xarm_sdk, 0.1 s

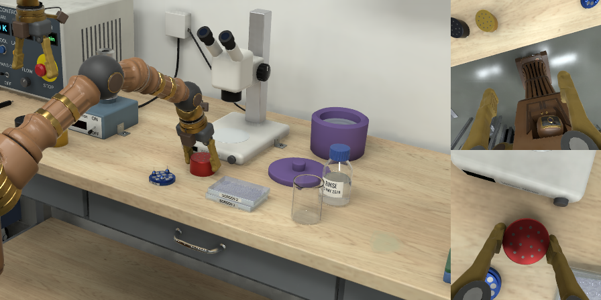R 672 -307 31, 34 -1 -94, 0 -100 1, 66. L 428 20 277, 0 0 -100, 0 -100 0, 100. Camera -808 -1268 834, 78 47 -40, 53 -85 3
right.set_servo_cartesian([671.7, -306.9, 31.0, 179.6, -20.1, 0.1])
right.set_gripper_position(558)
left.set_servo_cartesian([428.3, 20.4, 277.5, -179.8, 0.0, 0.0])
left.set_gripper_position(850)

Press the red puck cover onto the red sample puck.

right.set_servo_cartesian([672.1, -306.7, 29.5, 179.6, -19.9, 0.1])
right.set_gripper_position(475)
left.set_servo_cartesian([430.0, 20.0, 276.9, -179.9, 0.0, 0.0])
